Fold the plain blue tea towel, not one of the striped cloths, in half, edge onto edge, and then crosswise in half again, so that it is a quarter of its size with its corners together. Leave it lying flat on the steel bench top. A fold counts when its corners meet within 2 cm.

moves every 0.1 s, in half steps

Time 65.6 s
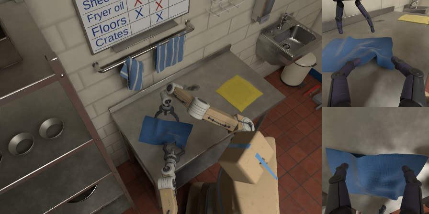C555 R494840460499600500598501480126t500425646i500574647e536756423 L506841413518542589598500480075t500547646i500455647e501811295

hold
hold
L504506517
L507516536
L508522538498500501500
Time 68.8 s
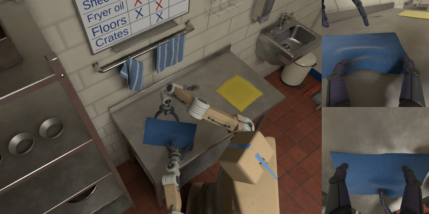C555 R494840461499600500598501480126t500425646i500574647e536756423 L512851421519542589598499480126t500573647i500426646e505818303

L502466496t500501499
L498456497e499494503
L491452497e500494507
L487456499t500501500
L490472499
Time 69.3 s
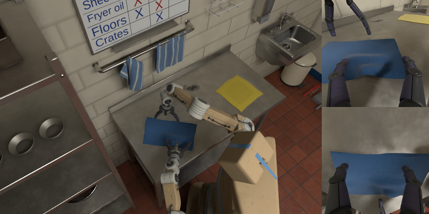C555 R494840460499600500598501480126t500425646i500574647e536756423 L511842420518543589598500479126t500574646i500426646e505815303

L496486498
hold
hold
Rt500506500i500494500 L492498498t500494500i500507501
R505496497t500512500i500488500 L479498502t500488500i500513501
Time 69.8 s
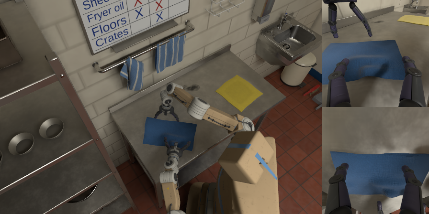C555 R494840460499600500598501480126t500427646i500572647e536756423 L509840421518543589598500479126t500573647i500428647e504814304

R507496496t500511500i500488500 L475498502t500489500i500512500
Rt500509500i500489500 L475498502t500491499i500510499
R506498494t500507500i500489500 L475498502t500493499i500510499
R506498494i500489500 L475498502t500494500i500511500
R507496496t500505500i500496500 L477498501t500494500i500505500
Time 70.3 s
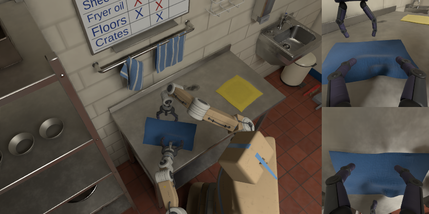C555 R495840460499600500598501480094t500443647i500553647e536755422 L502841422519543589598500479094t500557646i500447646e505811306

R507496496t500506500i500496500 L477498501t500493500i500505500
Rt500508500i500496500 L476498504t500497500i500501500
R504496495t500502500i500489500 L475498502t500497501i500514500
R506496494502500499500i500498500 L475498502t500499500i500502500
Rt500501500 L475498502t500497500
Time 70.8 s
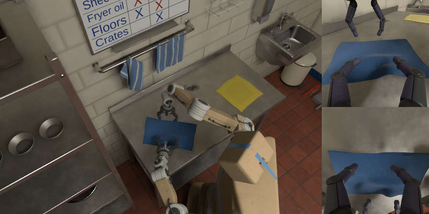C555 R496840459500600500598500480080t500449647i500545647e536755420 L495841424519542589598500479078t500551647i500457647e506808310

R507498496i500497500 L474498501
Ri500502500 L478498500
L487496499
hold
hold
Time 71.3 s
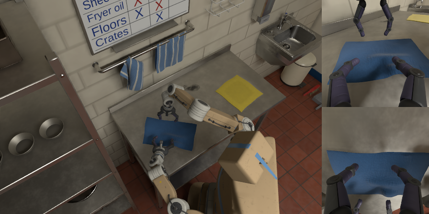C555 R497840459500600500598500480081t500450647i500548647e536755420 L490841424519543589598500479080t500549646i500453647e507805314

hold
L504498495502500499500
R505500497 L507500496
R514512493 L517512496500498500500
R522524490499498498500 L527522494
R524528489 L529528493500498500500
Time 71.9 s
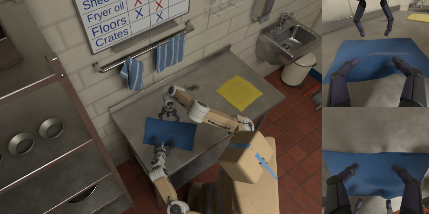C555 R499843458500600500598500480081t500450647i500548647e535756418 L492844424518542589598500480080t500549646i500453647e507809312

R519528492 L522528493
R511524495 L514524496
R506520498 L508522497
R503520498 L505520497
R503518498 L503518498
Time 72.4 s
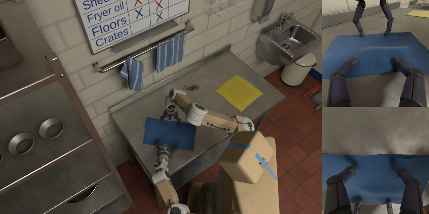C555 R501850458501600500598499481081t500451647i500548647e533760416 L495851424517542589598500481080t500549646i500453647e508814311

R502510496t500501500 L502510496
Rt500503500i500496500 L502506496500498500500
Rt500507500i500490500
Rt500506500i500491500
Ri500493501
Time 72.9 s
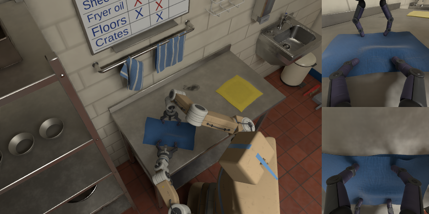C555 R501851457500600500598500481075t500453646i500545646e533760416 L495852424517541590598500481080t500548646i500452646e508815311

hold
Ri500497501
Rt500502500i500498501
Lt500501499i500499500
Rt500504500i500495500 Lt500497499i500505500
Rt500513499i500482498 Lt500496500
Rt500524497i500467494 Li500505500
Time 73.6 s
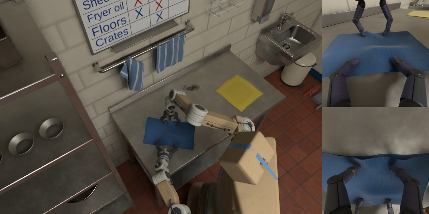C555 R501851457500600500598500481060t500460645i500536645e533760416 L495852424517541590598500481076t500547646i500454646e508815311

Rt500533493i500457487 Lt500496500i500505500
Rt500531491i500463486 Lt500496500i500505500
Rt500524492i500474489 Li500505500
Rt500519494i500480493 Lt500495500i500505500
R504498499500500500500t500516495i500481492 Lt500495500i500505500
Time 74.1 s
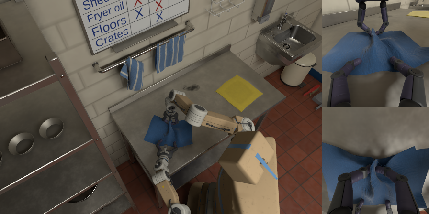C555 R501851457500600500598500481001t500488641i500506639e532761416 L495852424517541590598500481067t500543646i500459646e508815311

Rt500517493i500479490 Lt500495500i500505500
Rt500518492i500477488 Lt500495500i500500501
Rt500519492 Lt500495500
Rt500519491
Rt500519491i500475487 Lt500495501
Rt500520490i500475486
Lt500495500
Ri500474486 Lt500495500
Lt500494500
hold
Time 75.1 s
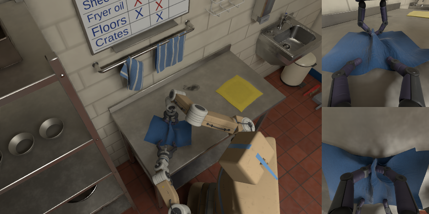C555 R501851457500600500598500481001t500489643i500506641e533760416 L495852424517541590598500481059t500534646i500459647e508815311

Ri500474485 Lt500494500
Rt500521489 Lt500494500
Lt500494499
Lt500493499
hold
Lt500494500
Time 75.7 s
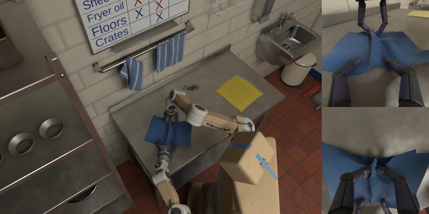C555 R501851457500600500598500481001t500489643i500506641e533760416 L495852424517541590598500481052t500527646i500459647e508815311

Lt500495500
Lt500495500
Lt500494500
Lt500494500
Lt500494499
Lt500493499
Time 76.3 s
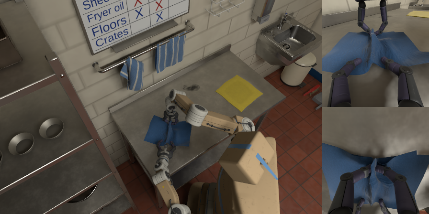C555 R501851457500600500598500481001t500489643i500506641e533760416 L495852424517541590598500481045t500520646i500459647e508815311

Lt500493499
hold
Lt500495500
Lt500495500
Lt500495500
Lt500494500
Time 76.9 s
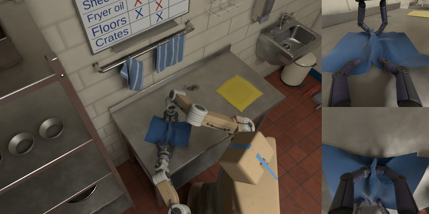C555 R501851457500600500598500481001t500489643i500506641e533760416 L495852424517541590598500481038t500513647i500459647e508815311

Lt500494499
Lt500494499
Lt500494499
Lt500494500
Lt500495500
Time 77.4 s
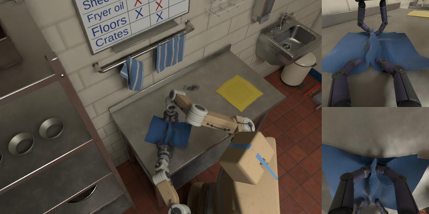C555 R501851457500600500598500481001t500489643i500506641e533760416 L495852424517541590598500481031t500506646i500459647e508815311

Lt500494500
Lt500491495i500515498
Lt500481488i500532492
Lt500475482i500545484
Lt500479487i500537485
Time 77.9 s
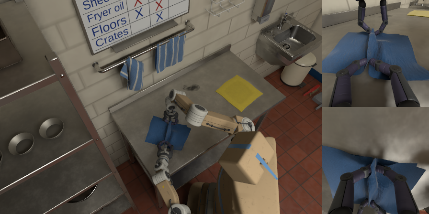C555 R501851457500600500598500481001t500489643i500506641e533760416 L495852424517541590598500481001t500493640i500475644e508815311

Lt500483490i500532487
hold
Lt500484489i500533486
Li500534485
hold
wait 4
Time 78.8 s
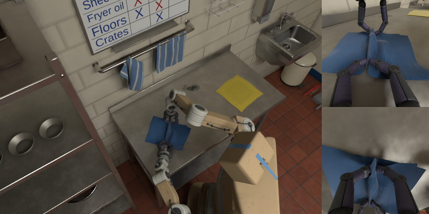C555 R501851457500600500598500481001t500489643i500506641e533760416 L495852424517541589598500481001t500492642i500475645e508815311

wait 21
Rt500516493i500478489 L503502498t500489492i500529489
R502502499t500490506i500507506 Lt500520508i500504503
Rt500453508i500548511 L505502497t500560511i500472506
Rt500441503i500563505 Lt500578503i500451501
Rt500436495i500564496 L505506497t500570493i500447496
Rt500459486i500558485 L504510499t500549483i500470494
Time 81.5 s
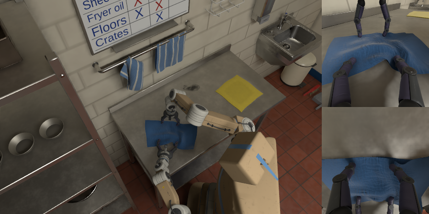C555 R501850457500600500598500481106t500433649i500555651e533760416 L496851423517541590598500481113t500565649i500436650e508815311

Rt500481491i500542482 L506506498t500529485i500485495
Ri500526486 Lt500516490i500491496
Rt500500499i500500501 L506502494t500495503
Rt500504502i500484509 Lt500485509
Rt500509505i500480511 L504500495t500484509i500500499
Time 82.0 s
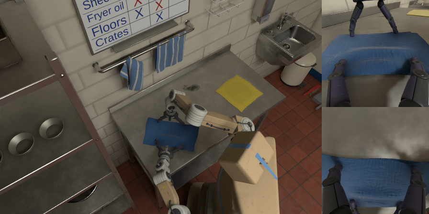C555 R501852457500600500598500481126t500415640i500588640e532761416 L497852424517541589598501481126t500586640i500421644e508816310

Rt500510506i500486507 Lt500487507i500501501
R503498498t500509505i500491504 L504502495499500498500t500489505i500503501
Rt500508504i500492503 Lt500491504i500504502
Rt500507503i500493503 Lt500493502i500505502
Rt500507503i500493503 L503504498i500505502
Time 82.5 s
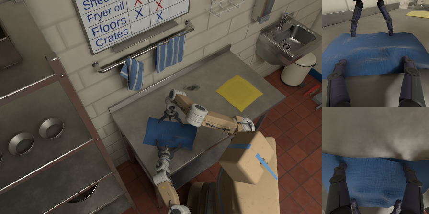C555 R501851457500600500598500481126t500423645i500576646e533760416 L497852423518541589598499481126t500573647i500422645e508816310

Rt500507502 L505504497i500506503
Ri500494502 Lt500498501
Rt500506502 L505504497t500499500i500506502
Lt500501500i500506502
L505504497
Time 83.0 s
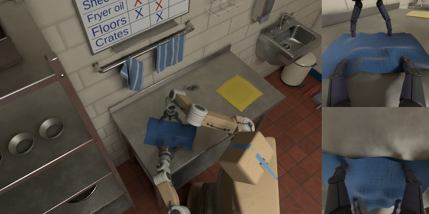C555 R501851457500600500598500481126t500426646i500574646e533760416 L498852423517541589598500481126t500570647i500426646e508817309

Ri500495502 L505504497t500502500
L505504497t500502499
L505504497t500503499
L507504496
Lt500503499
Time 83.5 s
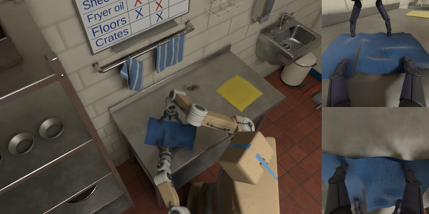C555 R501851457500600500598500481126t500426646i500574647e533760416 L498852423517541589598500481126t500574646i500426646e508817309

L505504497i500504502
L506504498
hold
L505504497
hold
hold
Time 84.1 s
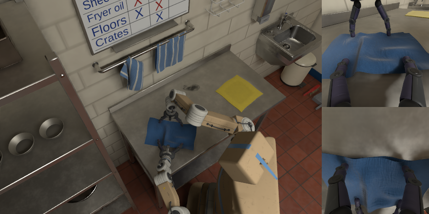C555 R501851457500600500598500481126t500426646i500574647e533760416 L499852423517541589598500481126t500575646i500426647e508817308

hold
Rt500504502
Lt500499500i500503501
R503502498 L503502498
R503494498 L503494498e496488501
R503482498 L502482496
R503468498 L502466496
R503456498t500499499i500501499 L502454496i500499499
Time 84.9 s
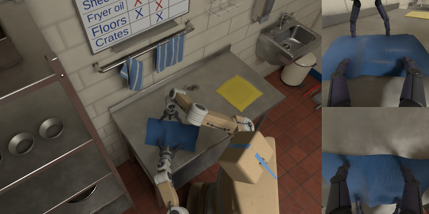C555 R501848458500600500598500481124t500429648i500570648e534758416 L499849423517542589598499481126t500574646i500429648e506815308

R502454496t500497499i500504499 L502452496i500498499
R502460496t500496498 L502462496i500497499
R502476499i500503499 L503474498
R502490499
hold
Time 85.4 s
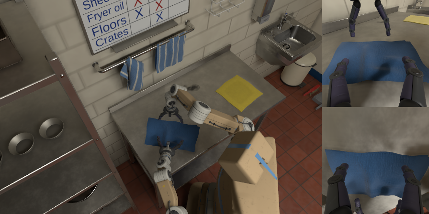C555 R501840458500600500598500481126t500425646i500574647e536754416 L499841423517542589598499481126t500574646i500426647e505811307

hold
Re501496509
Re509486513
Re514480517
Re515480519
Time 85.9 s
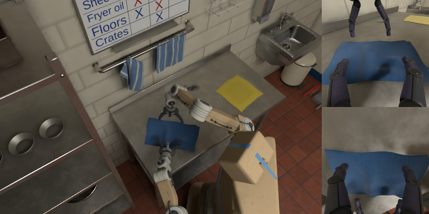C555 R501840458500600499598499481126t500425646i500574647e538751418 L499841423517542589598499481126t500574646i500426647e505811307

R505496497t500509500i500490500e513482513 Lt500491500i500510500
R516498494t500513500i500488500e507490500 Lt500487500i500512500
R524498493t500512500i500489500e501498490 Lt500488500i500511500
R529496493t500508500i500490499 Lt500492500i500510500
R529496493t500506500i500489500 Lt500495500i500511500
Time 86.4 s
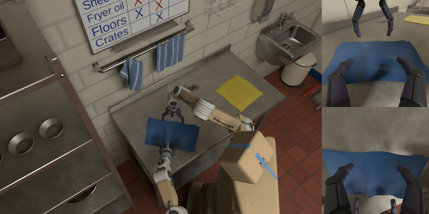C555 R505840457500600500598500481104t500440646i500560647e540748416 L499841423517542589598499481103t500560646i500440647e505811307

R527498494t500505500i500489500 Lt500495500i500511500
R528498491t500506500i500488500 Lt500495500i500510500
R528496491t500507500i500489500 L502496496t500493500i500511500
R529496493t500508500i500488500 L504496495t500493500i500511500
R527498494t500508500i500488500 Lt500492500i500510500
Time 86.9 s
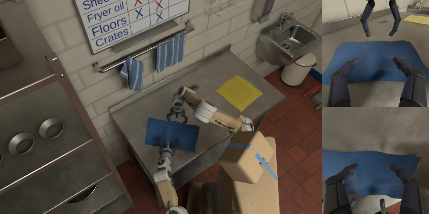C555 R512840455500600500598500481076t500450646i500542647e542746412 L499841423517542589598499481077t500550646i500457647e505811307

R527498494t500508500i500488500 Lt500492500i500505500
R527498494t500508500i500488500 Lt500492500i500503500
R528498491t500507500i500488500 Lt500493500
R528496491t500511500i500489500 Lt500498500i500509499
R527496494t500512500i500494500 Lt500498500i500501500
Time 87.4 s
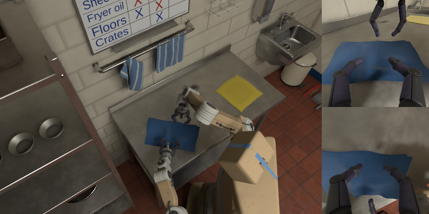C555 R519840454500600500598500481045t500463646i500525647e543745408 L499841423517542589598499481059t500540646i500464647e505811307

R527498494t500512500i500496500e508492497 Lt500498500i500499500
R527498494t500509500i500499500e512488499 L502498496
R527498494t500505498i500490497e512488499
R526498492t500503500i500499500e509490499
R526498492t500505499i500494498e509490499
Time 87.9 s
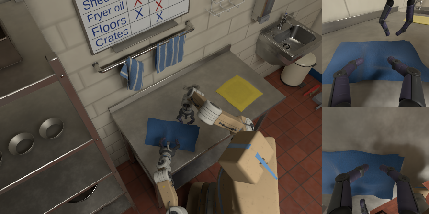C555 R525840453500600500598500481024t500476645i500517646e546742407 L499841422517542589598499481058t500538646i500463647e505812307

R527498494t500500501i500504501e507492500 L505496497
R529502493500498500500t500501501i500503501
R527502494
R526502492t500501500 L502498496
R526502492
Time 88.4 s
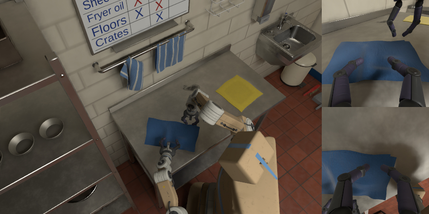C555 R532841451500600500598500482025t500479646i500520647e548740406 L499841422517542589598499481058t500538646i500463647e505812307

R527504494e504494502
R526504495e509490506 L502496496499500503500
R524502493e509490506
R526502492e508492504 L502498496500500500500
R526502492
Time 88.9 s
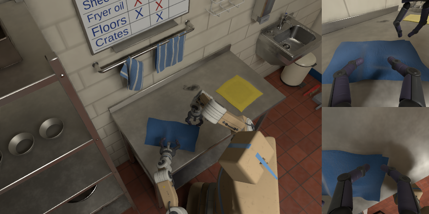C555 R539843450500600500598500481025t500479646i500520647e550738406 L500841422517542589598500481058t500538646i500463647e505812306

R524502493
hold
L503496498
hold
hold
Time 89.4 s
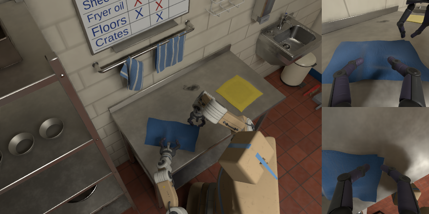C555 R541844450500600500598500481025t500479646i500520647e550738406 L500841422517542589598500481058t500538646i500463647e505812306

R506510498
R510524501
R509526503500502500500
R507520503
R504518499
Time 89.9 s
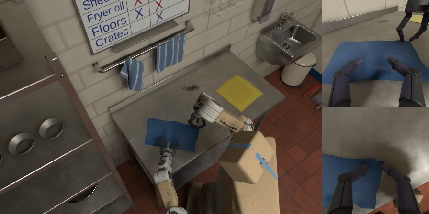C555 R543850451500600499598500481025t500479646i500520647e547740409 L500841422517542589598500481058t500538646i500463647e505812307

R503514498
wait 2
R503504498
hold
Rt500508501
Rt500510501
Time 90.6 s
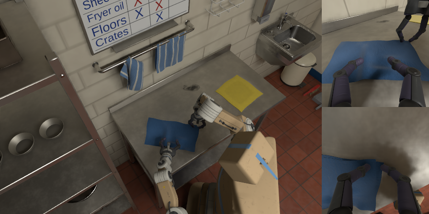C555 R543850451499600500598501481023t500481646i500520647e546741410 L500841422517542589598500481058t500538646i500463647e505812307

hold
Rt500504500
hold
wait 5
Rt500510497
hold
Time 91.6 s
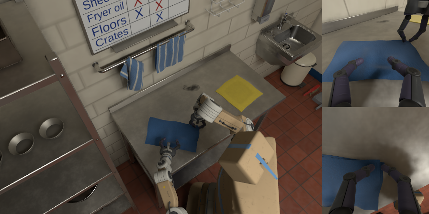C555 R543851451500600500598500481011t500493645i500521646e546741410 L500841422517542589598500481058t500538646i500463647e505812307

Rt500508497
hold
hold
R501502497501500502500
hold
hold
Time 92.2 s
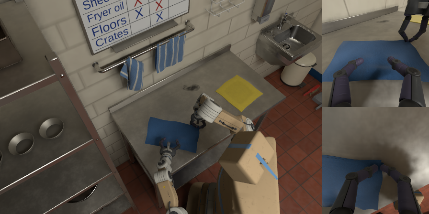C555 R543851451500600500598500481004t500499642i500519646e546742410 L500841422517542589598500481058t500538646i500463647e505812307

hold
R501496497
R501490497
R502484499
R503478498
R502474496
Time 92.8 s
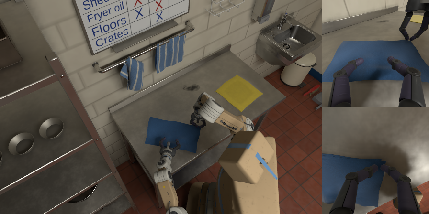C555 R543848451500600500598500481006t500499642i500520647e548740409 L500841422517542589598500481058t500538646i500463647e505812306

R502474496
hold
R502492499
hold
hold
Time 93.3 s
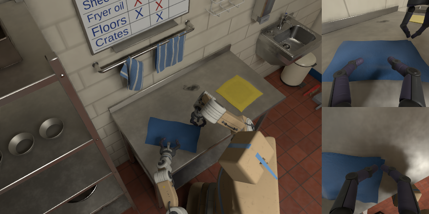C555 R543845450500600500598500481006t500499642i500520647e549738407 L500841422517542589598500481058t500538646i500463647e505812307

R481490501t500484503
R462482504t500473504i500511500e499500503
R453480505t500469503i500516500e499500506
R453482505t500478501e496504508
R451484506500500500500e492506510
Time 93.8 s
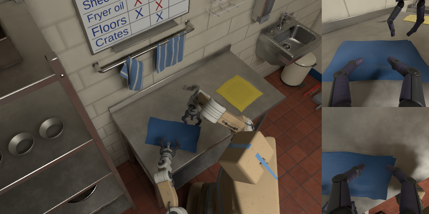C555 R532842452500600500598500481053t500465646i500535647e549739407 L500841422517542589598500481058t500538646i500463647e505812306

R453486505e490508514
R453490505i500502500e489508517
R451494506
R450496507
R450496504
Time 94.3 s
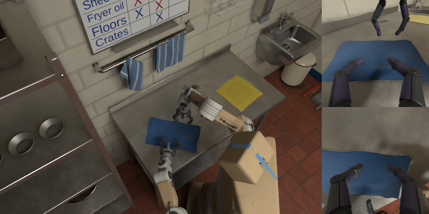C555 R519840455501600500598499481058t500462646i500537647e547741412 L500841422517542589598500481058t500538646i500463647e505812306

R450496504
R450496504
R451498506e474528519
R456498505e472532516
R472498502
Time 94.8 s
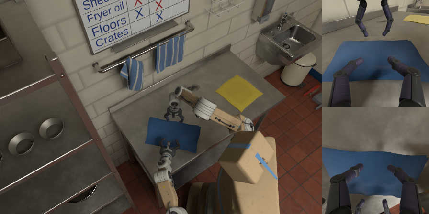C555 R506840456501600500598499481058t500462646i500537647e542746416 L500841422517542589598500481058t500538646i500463647e505812306

hold
hold
hold
R503516498 L498516497500502500500
R506536498 L494536494
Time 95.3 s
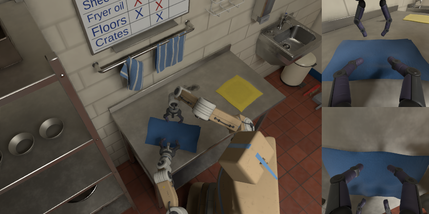C555 R505843456500600500598500481058t500462646i500537647e541747416 L499844422518542589598500480058t500538646i500463647e505812307

R506540498 L494542494500502500500
R505532497 L499534496
R504526495500502500500 L502526496
R503520498 L502522496501500502500
R502512499
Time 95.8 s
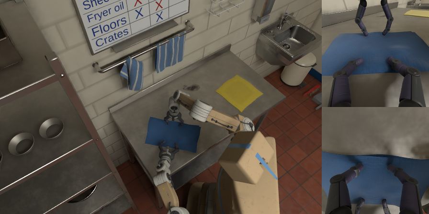C555 R506850456500600500598500480058t500463646i500537646e537752417 L499852422519541589598500479058t500537646i500463647e507816308

L501504497
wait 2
Rt500505500i500495501 Lt500495500i500505500
hold
Rt500505500 Lt500495500i500505500
Rt500505500i500495500 Lt500495500i500505500
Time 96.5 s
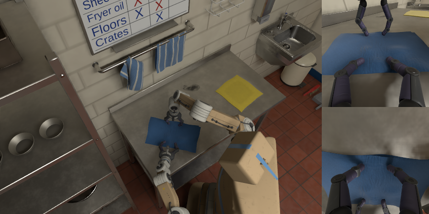C555 R506850456500600500598500480054t500466646i500536646e537752417 L498852422519541589598500479051t500534646i500466647e507816308

Rt500505500i500495500 Lt500495500i500505500
Rt500505500 Lt500494500i500506500
Rt500505500i500501500 Lt500494500i500506500
Rt500505500 Lt500494500
Rt500505500 Lt500499499i500506499
Rt500501500i500499501 Li500506499
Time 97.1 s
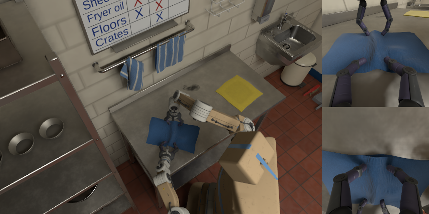C555 R506850456500600500598500480048t500471646i500535646e537752417 L498852422519541589598500479041t500529647i500471647e507816308

Rt500511497i500483497 Li500506499
Rt500521493i500468491
Rt500528489i500459484 Li500505500
Rt500524490i500467486 Li500505500
Rt500516494i500480492 Li500505500
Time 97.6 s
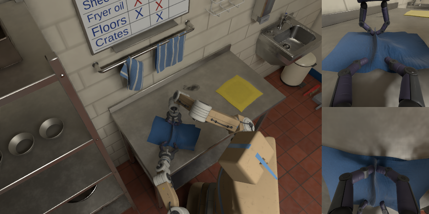C555 R506852456500600500598500480000t500491640i500508639e537753417 L498852422519541589598500480038t500530646i500475647e507817308

Rt500516494 Lt500500501i500506500
Rt500517493i500478490
Rt500518491i500477488 Li500506499
Rt500519491i500475487 Li500507499
R503500498t500520490
